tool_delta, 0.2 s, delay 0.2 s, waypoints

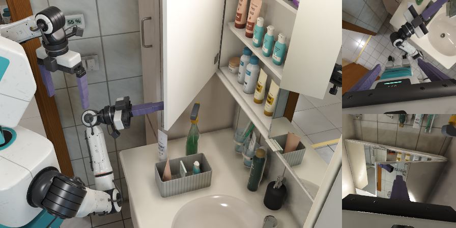R -29 747 973, 98 -21 3, -3 0 100, 0. L -323 652 888, 0 100 0, 88 0 -47, 128. Camera 1170, 0 63 78, 100 0 0

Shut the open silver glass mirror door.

R504489519 L500500500
